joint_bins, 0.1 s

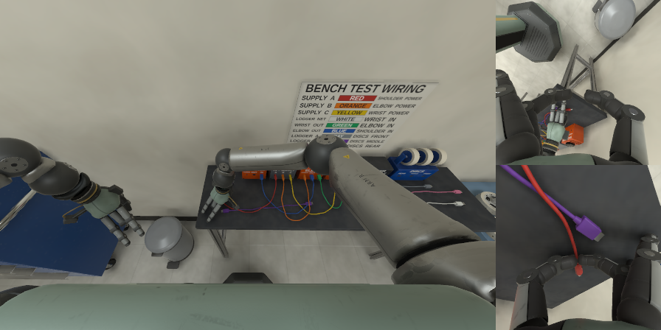R joints 75 -2 -106 77 -61 -13 29, 472 124 2, 7 17 -98, -74 67 6, 0, tips 0 -11 128, 23 95 136, 0 6 130, -23 86 142. L joints 112 93 -117 127 -78 3 -21, 354 400 161, 5 -18 -98, 82 57 -6, 16, tips 0 18 129, 23 -102 130, 0 -16 130, -23 -103 129. Torso joints 842. Base. Head 0 51. Camera 130 3 703, 63 0 -78, 0 -100 0

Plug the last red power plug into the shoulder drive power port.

132 130 133 134 122 128 137 0 128 127 128 128 128 128 128 128 128 128 129 127 128 128 128 128 128 128 128 32 128 128 128 128 128 128 128 128 128 128 128 128 128 128 128 128 128 128
